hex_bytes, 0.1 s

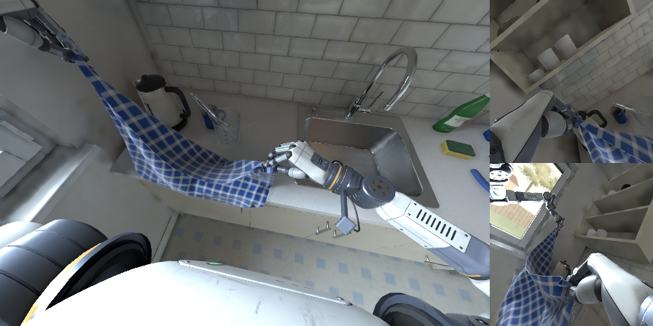R 65 363 223, -69 65 32, -50 -75 44, 0, tips 14 41 125, 21 50 126, 4 48 126, -12 47 122, -27 49 109. L -356 172 369, 16 92 36, -18 38 -91, 0, tips 15 -47 124, 28 -50 126, 3 -49 126, -13 -47 122, -28 -49 109. Head 11 58. Camera 1518, 0 85 53, 100 0 0

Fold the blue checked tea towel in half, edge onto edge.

7E386572083981B867FFE8008008008008008008008008008008008008008008007FB7FF7AC800800800FFF800800800800800800800800800800800800800800800800800
